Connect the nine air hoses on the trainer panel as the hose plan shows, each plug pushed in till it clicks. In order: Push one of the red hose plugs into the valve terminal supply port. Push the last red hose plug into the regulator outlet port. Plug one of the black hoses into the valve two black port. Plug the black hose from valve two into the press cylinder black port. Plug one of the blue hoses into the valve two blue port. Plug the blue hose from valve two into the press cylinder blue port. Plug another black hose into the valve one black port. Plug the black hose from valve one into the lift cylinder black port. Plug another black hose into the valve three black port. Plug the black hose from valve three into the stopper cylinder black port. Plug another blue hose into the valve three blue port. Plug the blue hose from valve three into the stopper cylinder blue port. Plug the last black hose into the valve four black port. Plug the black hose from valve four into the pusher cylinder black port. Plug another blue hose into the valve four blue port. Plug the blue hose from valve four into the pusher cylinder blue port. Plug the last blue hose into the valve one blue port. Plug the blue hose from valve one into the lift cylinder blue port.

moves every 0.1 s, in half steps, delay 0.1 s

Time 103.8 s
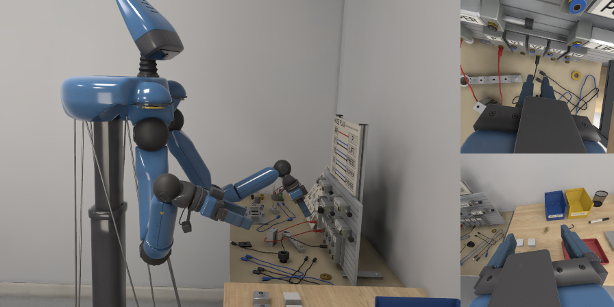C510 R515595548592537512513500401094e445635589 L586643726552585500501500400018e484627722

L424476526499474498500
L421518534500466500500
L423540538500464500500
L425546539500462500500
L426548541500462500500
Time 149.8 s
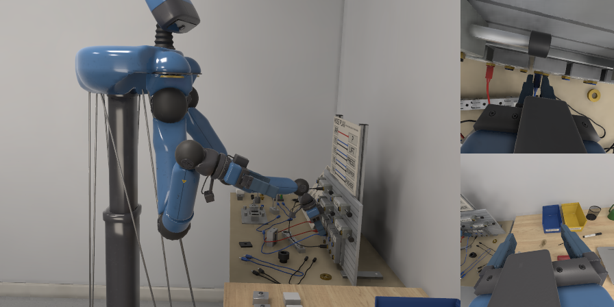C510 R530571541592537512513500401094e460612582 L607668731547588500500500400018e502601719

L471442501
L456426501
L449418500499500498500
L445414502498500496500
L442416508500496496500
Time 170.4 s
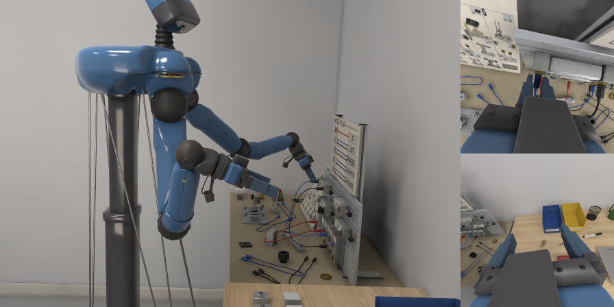C510 R530571541592537512513500401094e460612582 L607625801551586500500500400019e512580754

hold
hold
L496480500
L488460499
L471442501
L454432498500500500505
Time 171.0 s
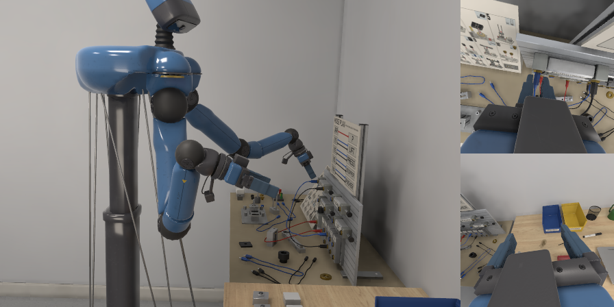C510 R530571541592537512513500401094e460612582 L605619801552586500500500400019e512581754

L445428491500496500500
L445440478499492498500
L461482452499482498500
L477528426499472498500
L486548413499468498500
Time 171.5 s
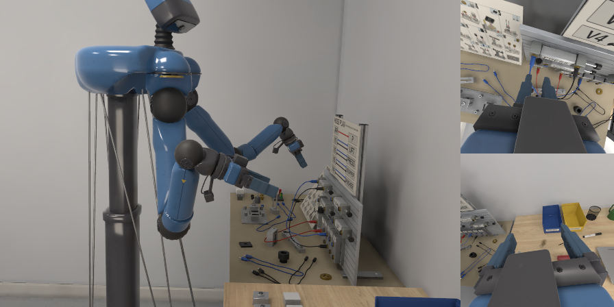C510 R529571541592537512513499401094e460612582 L592609791553585507514500401024e502594746

L488550412500466500500
L486548413500466500500
L484550417499466498500
L485554420500468500500
L490558420500468500500
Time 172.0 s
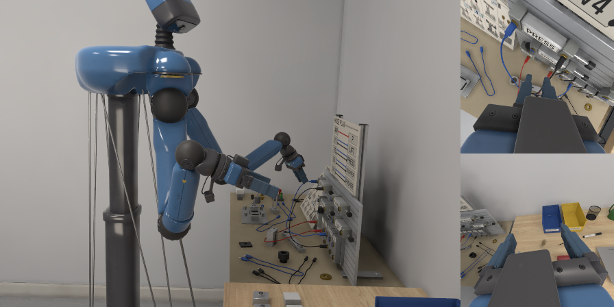C510 R530571541592537512513500401094e460612582 L589623768548584524545500410024e492605727

L494564425498468501500
L498570428497468504500
L501572430497468504500
L502574432497468504500
L499572429499470503500
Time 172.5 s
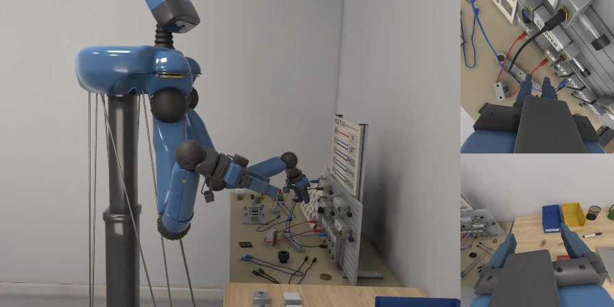C510 R530571541592537512513500401094e460612582 L588640749538586535568500426024e489608718

L498568428500470500500
L494566425501468497500
L492564424501468497500
L493562426503470496500
L492558428504470498500
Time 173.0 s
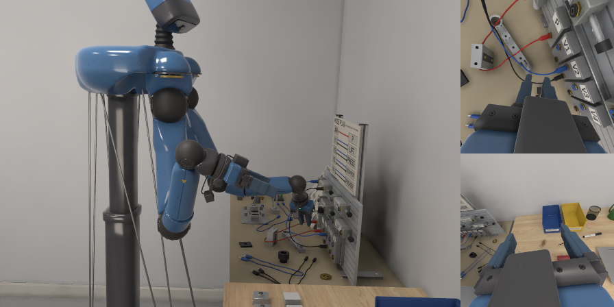C510 R530571541592537512513500401094e460612582 L587661727525585547588500452024e493606708

L493546441502476499500
L496532460501484497500
L497516481501492497500
L499504494500498500500
hold
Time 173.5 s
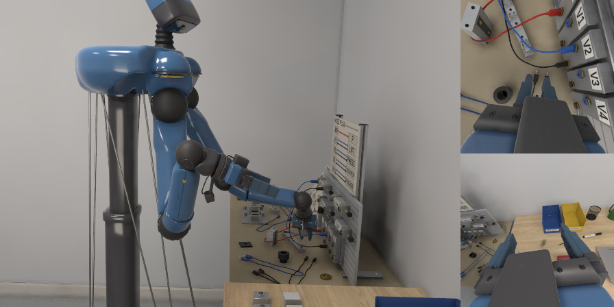C510 R530571541592537512513500401094e460612582 L586668717520583552594500465024e498603703

hold
hold
R500510500e500510500 L500510500e498512501
R500526500e500528500 L500526500e498528501
R500540500e500540500 L498540501e500540500
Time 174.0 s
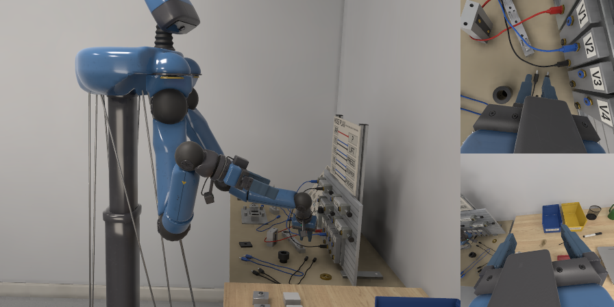C510 R530574541592537512513500401094e460614582 L586671717520583551594500465024e498606703

R500546500e499542503 L501544502e500542500
R500542500e501542502 L501542502e500540500
R500532500e502536495 L500532500e498538501
R500514500e502520495 L498516501e498524501
hold
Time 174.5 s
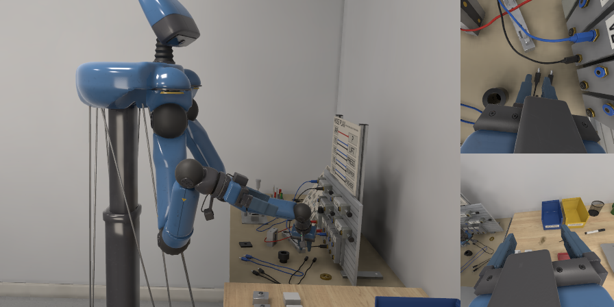C510 R530584541592537512513500401094e460623582 L586681717519583552594500465024e498615703

L500498500
hold
hold
L505518506
L510536511498502501500
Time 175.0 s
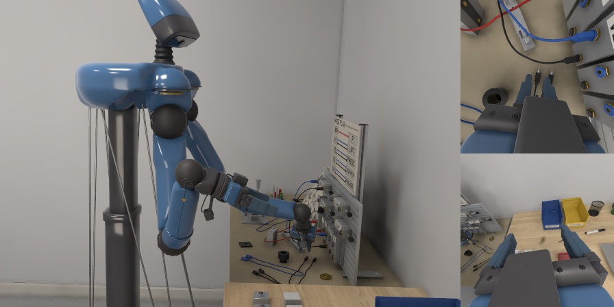C510 R530584541592537512513500401094e460624582 L586681718520583551594500465024e498616703

L508540512
L505536506
L501530502500502500500
L500524500
hold
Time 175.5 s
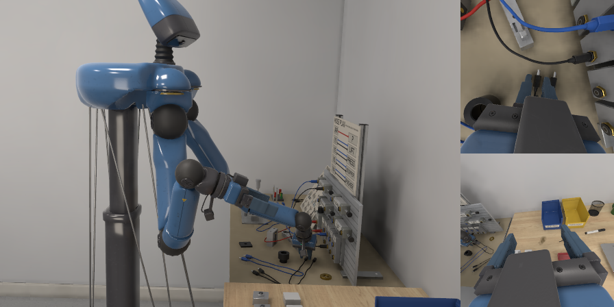C510 R530584541592537512513500401094e461624582 L588692720520584551593500463024e503612703

hold
L500500500
L498502501500500500476
hold
hold
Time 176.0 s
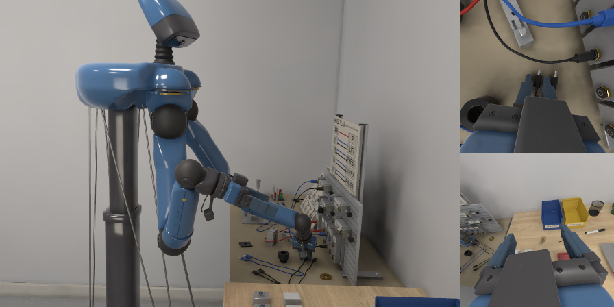C510 R530584541592537512513500401094e460624582 L588692720520584551593500463024e504612703

hold
hold
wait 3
L500474500
L502446499
R498500501 L500420500
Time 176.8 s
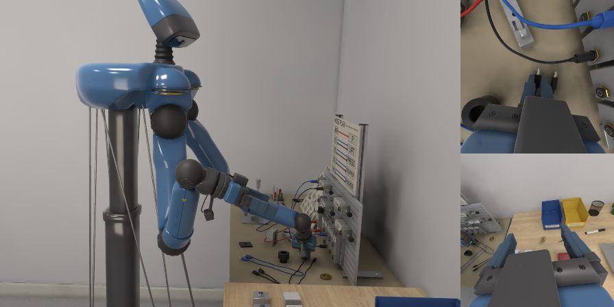C510 R530584541592537512513500401094e460624582 L588690720520584551593500463013e502613703

L498400501
L497392499502500499500
L496392495505502497500
L492390488510506497500
L488390484513510496500
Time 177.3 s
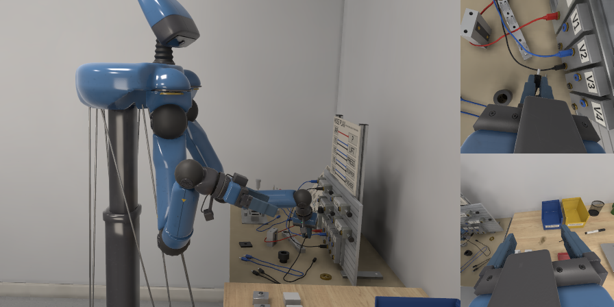C510 R530584541592537512513500401094e460624582 L587661719523582552592499461013e495617704

L484392481515512495500
L481392480516514492500
L481392478516514492500
L482392477516514492500
L484390477516514492500
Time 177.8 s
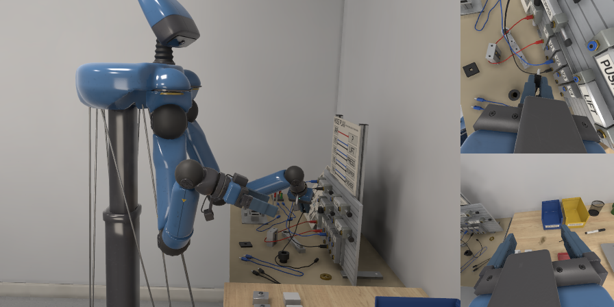C510 R530584541592537512513500401094e460624582 L582631713535573559586499450013e491619700

L482390477515514490500
L482392477515514490500
L482392477515514490500
L484390477514514488500
L484390477514514488500
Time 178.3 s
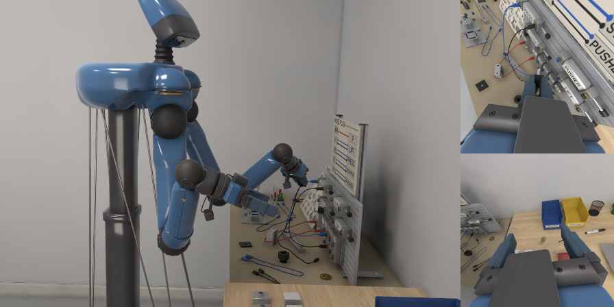C510 R530584541592537512513500401094e460624582 L578604707548562562579500439013e492617696

L481392476514514488500
L480392477514514487500
L478392477514514487500
L476396478512512488500
L477416485509510491500
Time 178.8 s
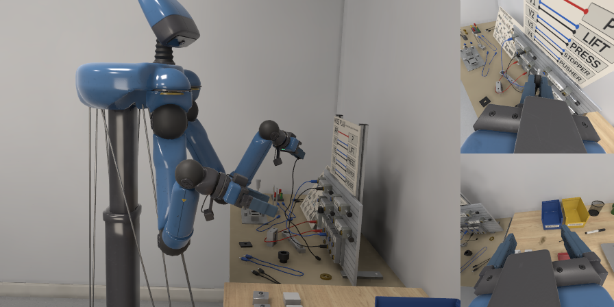C510 R530584541592537512513500401094e460624582 L572571700564546561569500427013e499611685

L478436491507508492500
L480446492507506492500
L480444492507506492500
L480424490506508490500
L478406486508506489500
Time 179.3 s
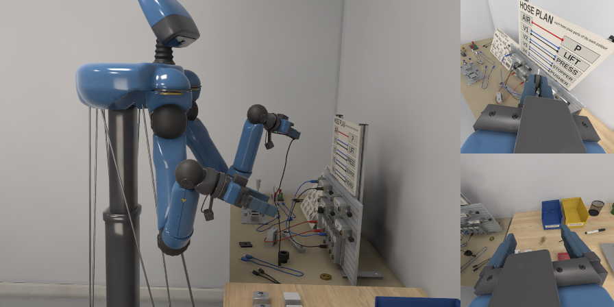C510 R530584541592537512513500401094e460624582 L566553697572537559563500422013e502605677

L480404486510504488500
L485410487510502488500
L485428492506500490500
L479450494504500494500
L475472494503500496500
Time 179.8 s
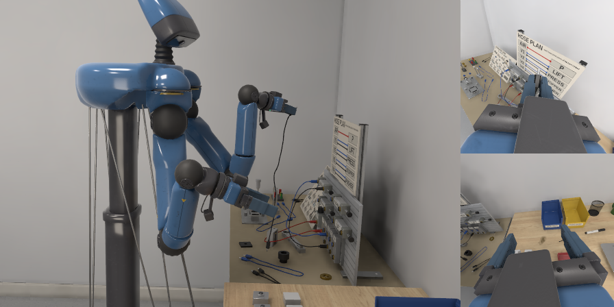C510 R530584541592537512513500401094e460624582 L561531694577526559561500421013e508595667

L473490495
L476498496
L481500498
hold
hold
